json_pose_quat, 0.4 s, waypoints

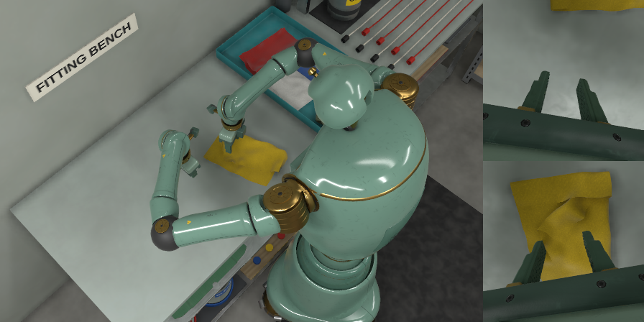R 494 47 825, 0 0 -100, 34 -94 0, 53. L 514 234 854, 1 -17 -99, -100 1 -1, 40. Base. Camera -161 704 2330, 34 -36 -87, -72 -69 1
{"right": {"position": [0.494, 0.047, 0.825], "rotation": [0.002, -0.985, -0.174, 0.002], "gripper": 0.053}, "left": {"position": [0.514, 0.234, 0.854], "rotation": [0.058, 0.700, -0.709, 0.063], "gripper": 0.040}, "base": [0.000, 0.000, 0.000]}

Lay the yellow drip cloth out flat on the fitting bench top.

{"right": {"position": [0.496, 0.046, 0.809], "rotation": [0.002, -0.920, -0.392, 0.004], "gripper": 0.049}, "left": {"rotation": [0.058, 0.700, -0.709, 0.062]}}
